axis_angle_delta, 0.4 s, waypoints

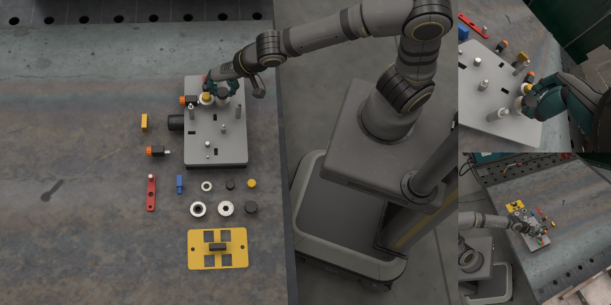R 466 125 104, -1 0 -100, 99 16 -1, 24, tips 14 21 104, 20 57 105, 6 57 105. Base. Camera 216 764 1215, 14 -40 -91, -93 -36 1

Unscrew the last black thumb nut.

position: 0.0 -0.1 0.0; rotation: 0.01 -0.01 1.00 28.4; gripper: 0.9; thumb: -0.1 2.0 -0.6; index: -0.1 -1.1 -0.3; middle: -0.1 -1.2 -0.4
